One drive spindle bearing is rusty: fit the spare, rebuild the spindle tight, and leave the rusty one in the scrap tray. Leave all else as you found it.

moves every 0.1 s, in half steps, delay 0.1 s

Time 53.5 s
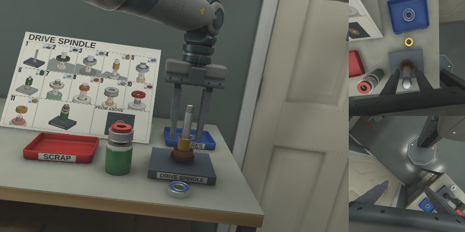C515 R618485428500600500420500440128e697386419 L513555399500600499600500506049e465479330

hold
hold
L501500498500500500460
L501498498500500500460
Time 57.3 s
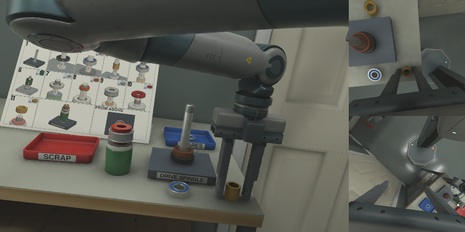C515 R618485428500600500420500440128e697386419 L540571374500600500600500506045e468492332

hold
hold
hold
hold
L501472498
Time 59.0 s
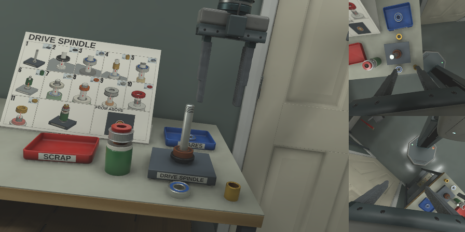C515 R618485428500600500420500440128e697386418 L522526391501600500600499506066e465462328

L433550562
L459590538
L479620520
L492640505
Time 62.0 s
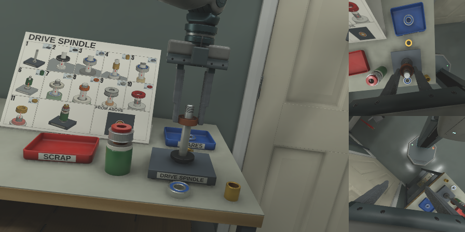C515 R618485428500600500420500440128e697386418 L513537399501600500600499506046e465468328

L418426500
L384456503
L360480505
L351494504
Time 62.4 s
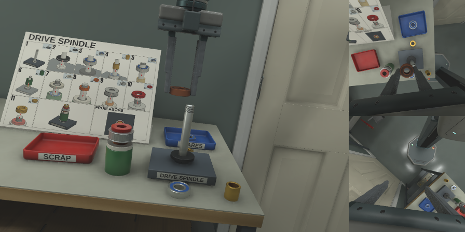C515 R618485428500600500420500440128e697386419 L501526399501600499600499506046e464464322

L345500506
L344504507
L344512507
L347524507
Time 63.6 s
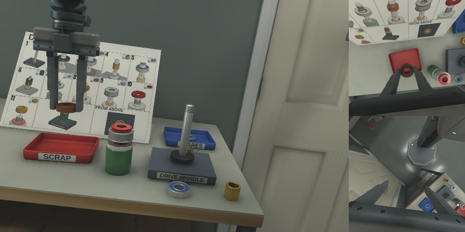C515 R618485428500600500420500440128e697386418 L441551403501600499600499506046e463478321

L494566499
hold
hold
hold
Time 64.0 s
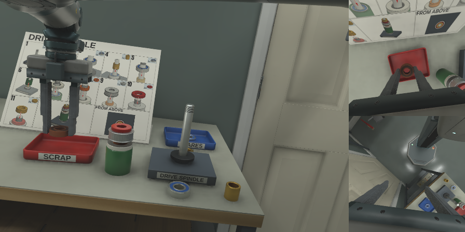C515 R618485428500600500420500440128e697386418 L439561403500600500600500506046e463482322

hold
hold
L503514499
L504532500
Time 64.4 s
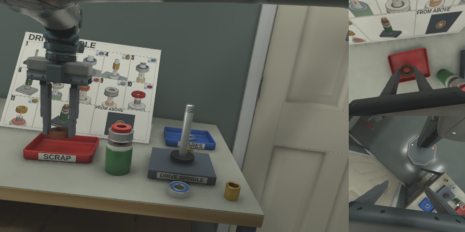C515 R618485428500600500420500440128e697386418 L439562403500600500600500506046e463482322

L504546500
L503548499
L503540499502500501500
L501530498
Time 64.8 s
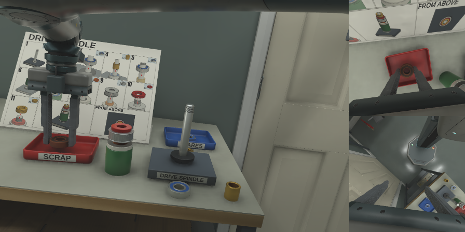C515 R618485428500600500420500440128e697386418 L439569403500600499600500506046e464486323

L501516498
L501508498500500500514
hold
hold
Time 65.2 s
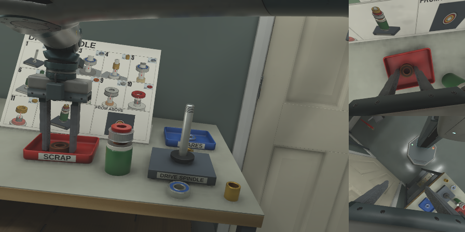C515 R618485428500600500420500440128e697386418 L439572403500600500600500506060e464487323

hold
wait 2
L501472498
L504444500500500500506
L525418508
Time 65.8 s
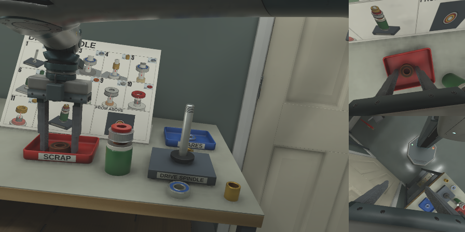C515 R618485428500600500420500440128e697386418 L439571403500600500600500506060e464486323

L554408518
L592420529
L620440537
L638464545500500500500
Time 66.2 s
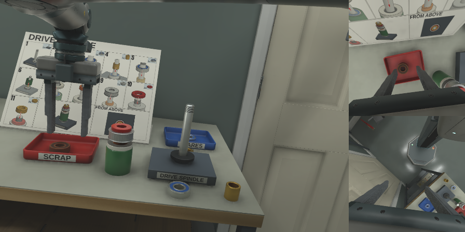C515 R618485428500600500420500440128e697386418 L447558406500600500600500506066e463481323

L646480552e514490548
L647488558e519492565
L646492564
L644494572
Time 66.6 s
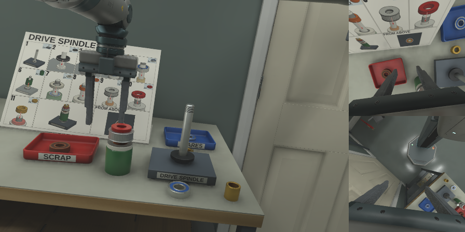C515 R618485428500600500420500440128e697386419 L472555415499600500600501506066e466479331

L641494579
L639498587
L637500591
L632502595
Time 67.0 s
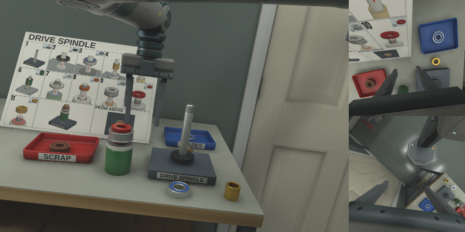C515 R618485428500600500420500440128e697386418 L490554426500600500600500506066e472480346

L627502599
L623504599
L615510596
L593524579
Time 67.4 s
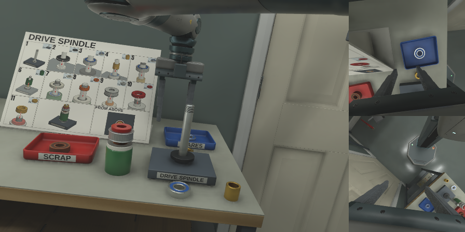C515 R618485428500600500420500440128e697386418 L510555442500600499600500506066e484481364

L565534555
L535532530
L516522512
L506512501
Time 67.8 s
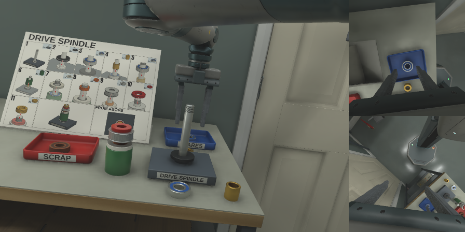C515 R618485428500600500420500440128e697386418 L520560451500600499600500506066e491484371

hold
hold
hold
hold
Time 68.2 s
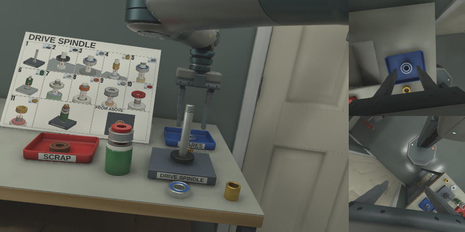C515 R618485428500600500420500440128e697386418 L521561451500600500600500506066e491485371

hold
hold
hold
L498496496
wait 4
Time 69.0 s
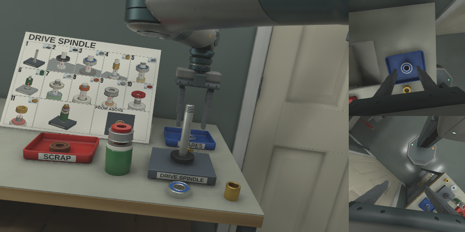C515 R618485428500600500420500440128e697386418 L520561451500600500600500506066e491484371

L497518493
L494536490
L496552488
L496552491
L499540495
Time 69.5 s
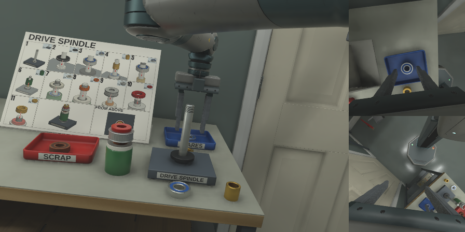C515 R618485428500600500420500440128e697386418 L520566450500600500600500506066e491488370

L500526496
hold
hold
hold
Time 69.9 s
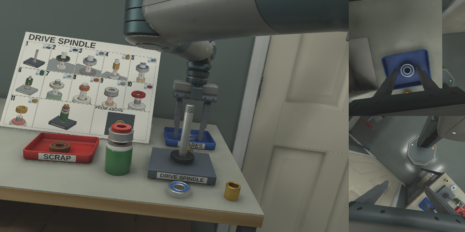C515 R618485428500600500420500440128e697386418 L520571450500600500600500506066e491490370

L501498498500500500460
L501498498500500500460
L501498498500500500460
L499498497500500500490
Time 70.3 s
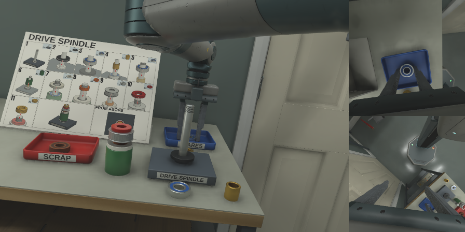C515 R618485428500600500420500440128e697386418 L520571450500600500600500506046e491490370

L499498497500500500490
L499498497500500500490
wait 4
L499476497
L500450496
L499412495
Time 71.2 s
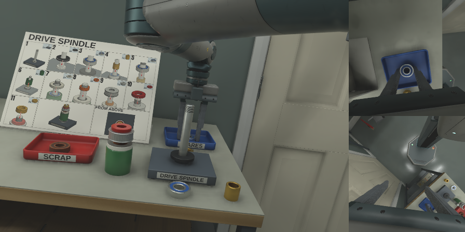C515 R618485428500600500420500440128e697386418 L520569450500600500600500506046e491489370

L499384490
L500366481e483422490
L499358471e478416482
L496358456
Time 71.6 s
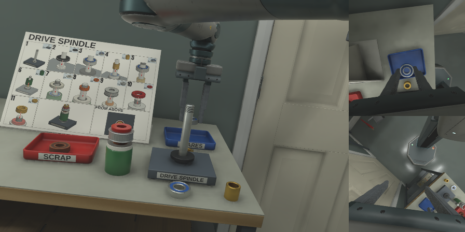C515 R618485428500600500420500440128e697386418 L519550448500600500600500506046e488478369

L494364440
L489376421
L490392403
L489412386
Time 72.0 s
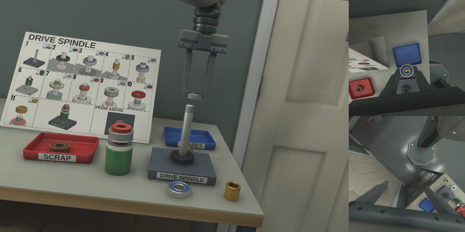C515 R618485428500600500420500440128e697386419 L518531438500600500600500506046e482467361

L486432371
L485456361
L484476358
L484492358
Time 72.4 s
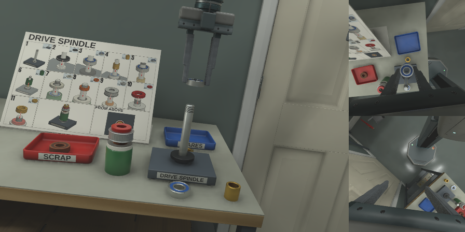C515 R618485428500600499420500440128e697386419 L516522418500600501600500506046e473462345

L485506365
L488520391
L492532420
L496534456
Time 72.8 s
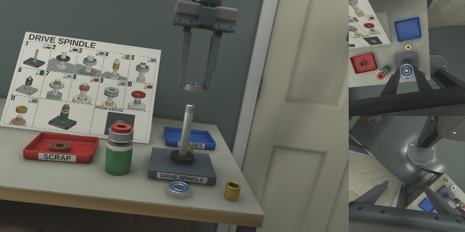C515 R618485428500600500420500440128e697386419 L514524401500600501600500506046e466464331

L499528478
hold
hold
hold
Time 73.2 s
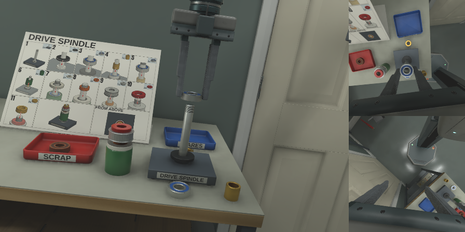C515 R618485428500600500420500440128e696386419 L513528398500600500600500506046e465466329

hold
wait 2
L503498499
hold
L504498500
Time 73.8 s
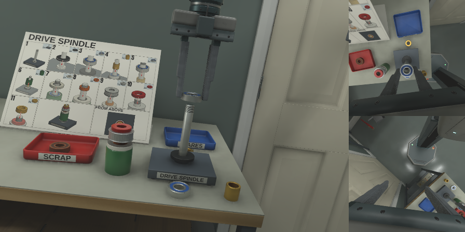C515 R618485428500600500420500440128e697386419 L514528398500600500600500506046e465466329

L503498499
hold
hold
L500504500
L501512503
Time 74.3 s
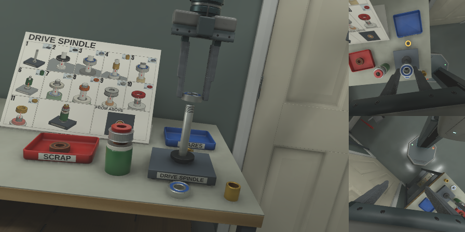C515 R618485428500600500420500440128e697386419 L514528398500600500600500506046e465466329

L501520503e501504503
L502526501e501508503
L500538500
L500554500
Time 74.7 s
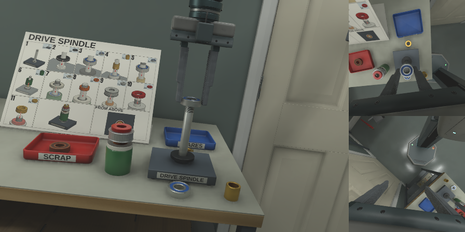C515 R618485428500600500420500440128e697386418 L514532399500600499600500506046e465468330

L500578500
L500594500
L499604502
L499606502
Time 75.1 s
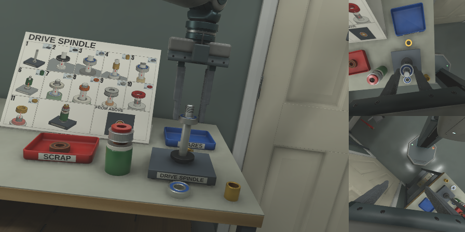C515 R618485428500600500420500440128e697386418 L513545399500600499600500506046e465475330

L499594502
L499578502
L500556500
L502536501
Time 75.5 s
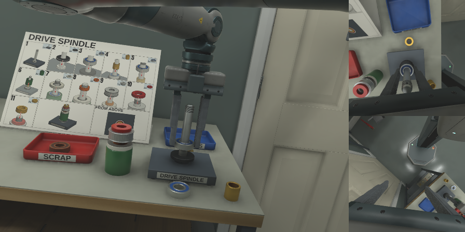C515 R618485428500600500420500440128e697386418 L513559399500600499600500506046e466484330

L502522501
L502512501502500501516
hold
hold
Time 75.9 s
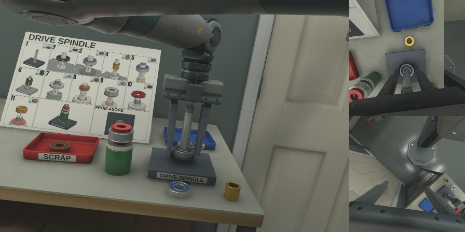C515 R618485428500600500420500440128e697386418 L513562399500600500600500506062e466485330

hold
hold
hold
hold
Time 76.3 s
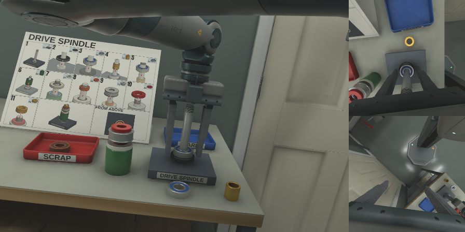C515 R618485428500600500420500440128e697386418 L513562399500600500600500506062e466486330

L501472498
L501442498e497464501
L503402499e496442500
L504372498e496424502
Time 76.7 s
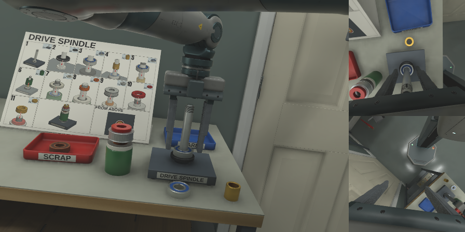C515 R618485428500600500420500440128e697386419 L513556399500600500600500506062e465481330

L503356499e499418502
L504352498500500500487
L514368488
L533390473
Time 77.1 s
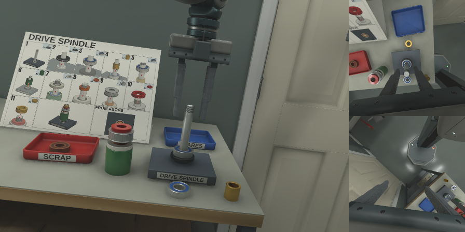C515 R618485428500600500420500440128e697387418 L514534399500600501600500506049e465469329

L562428444
L586464418
L598504402
L600536399e500510507
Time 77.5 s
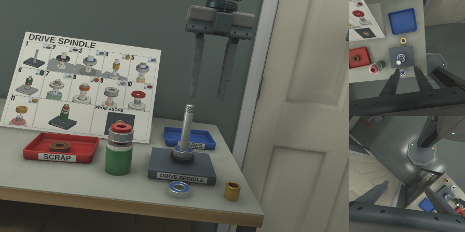C515 R618485428500600500420500440128e697387418 L525526389499600501600501506049e465464329

L591572410e503532518
L577600425
L559622444
L544630461
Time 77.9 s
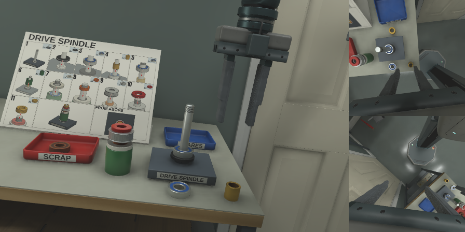C515 R618485428500600500420500440128e697386419 L537539377499600501600501506049e466471332

L529618475
L515598486
L507566492
L502540497
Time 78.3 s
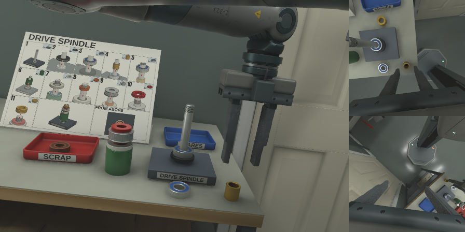C515 R618485428500600500420500440128e697386419 L540555374500600500600500506049e467483333

hold
hold
L499502497
hold
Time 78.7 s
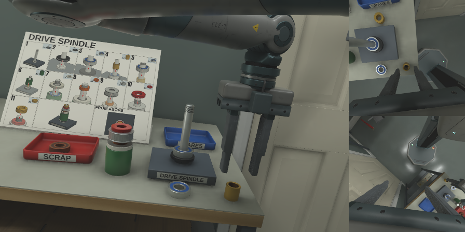C515 R618485428500600500420500440128e697386419 L540558375500600500600500506049e467485333

hold
hold
L498520496e499508495
L495542497e499522490
L493560496
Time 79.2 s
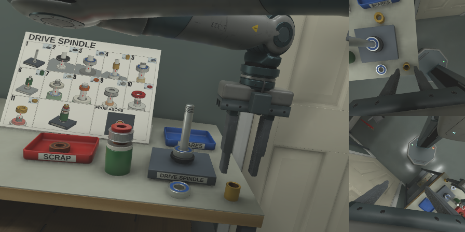C515 R618485428500600500420500440128e697386419 L540559374500600500600500506049e467486332

L498562496
L498550496
L499532497
L500516500
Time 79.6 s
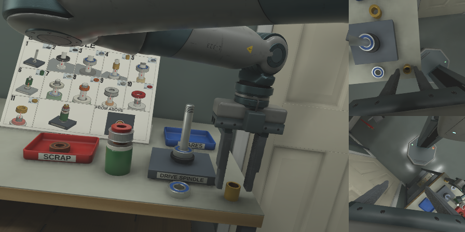C515 R618485428500600500420500440128e697386419 L539568374500600500600500506049e467492331

hold
hold
L501500498500500500460
L501498498500500500460
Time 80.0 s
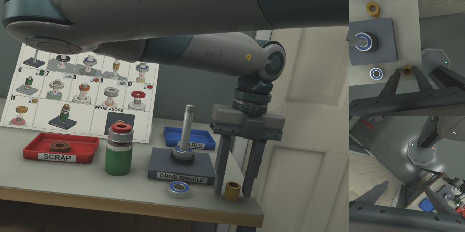C515 R618485428500600500420500440128e697386419 L539570374500600500600500506049e467493331

L501498498500500500462
hold
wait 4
L501476498
L501450498
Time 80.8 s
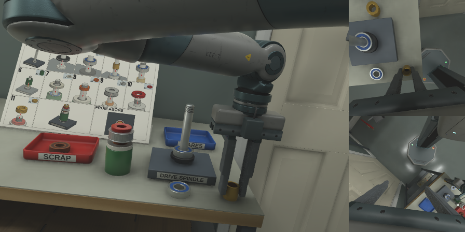C515 R618485428500600500420500440128e697386419 L539569374500600500600500506029e467493331

L498414499
L497388501e489418503
L494370506e492404505
L489364510e495398501
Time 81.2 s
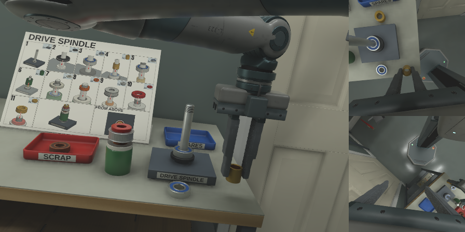C515 R618485428500600500420500440128e697386419 L538555375500600501600500506029e466482331

Re497502505 L481362517e495402492
L470364524e496406484
L458372535e498416480
L448382548
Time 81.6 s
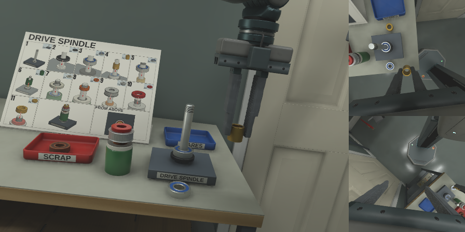C515 R618485428500600500420500440128e697386419 L534534378500600500600500506029e465467329

L435404566
L423430578
L412460585
L410486584
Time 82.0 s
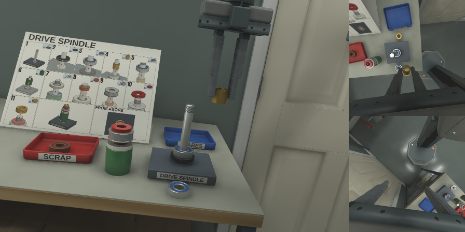C515 R618485428500600500420500440128e697386419 L524522389501600499600499506029e465461328

L426512565
L450530545
L472532523
L489524510
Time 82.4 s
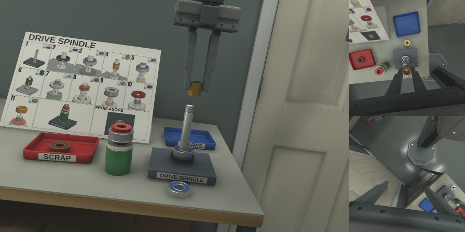C515 R618485428500600500420500440128e697386419 L514525398500600499600500506029e465464329

L496514502
L500506500
hold
hold
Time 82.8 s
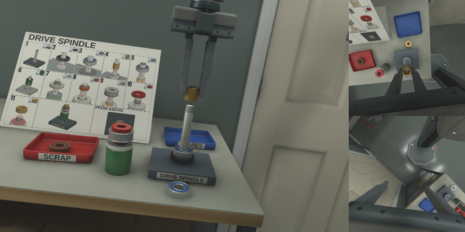C515 R618485428500600500420500440128e697386419 L513526399500600500600500506029e465465329

hold
L501506498e500498500
L501514498
L501522498
L500532500
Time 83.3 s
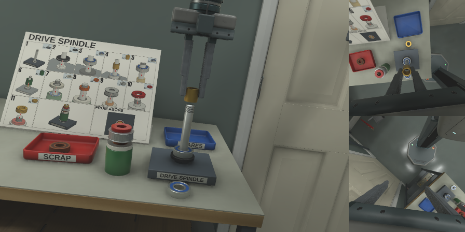C515 R618485428500600500420500440128e697386419 L513528399500600500600500506029e465466329

L501552498
L501576498
L501598498
L501608498
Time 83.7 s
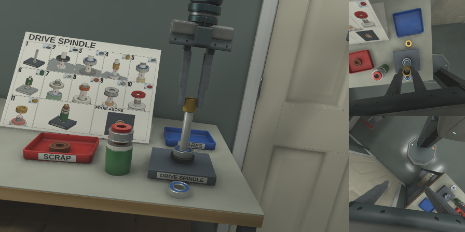C515 R618485428500600500420500440128e697386419 L513536399500600500600500506029e465472329

L502602497
L502588497
L501562498
L499542497
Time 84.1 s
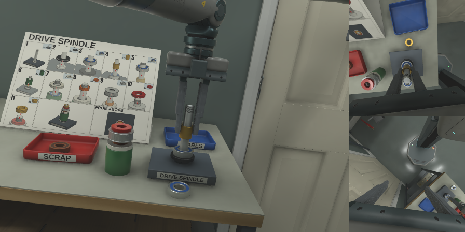C515 R618485428500600500420500440128e697386419 L513552399500600500600500506029e465480329

L499524497
L499512497500498500516
hold
hold
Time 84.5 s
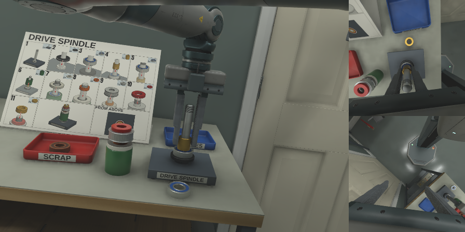C515 R618485428500600500420500440128e697386419 L513556399500600500600500506045e465482329

L501500498
hold
hold
L501476498e499480502
L500450500
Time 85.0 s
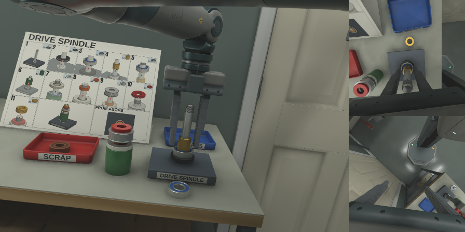C515 R618485428500600500420500440128e697386419 L513556399500600500600500507045e465482329

L500414500
L502388497
L502372497
L502368492500500500521
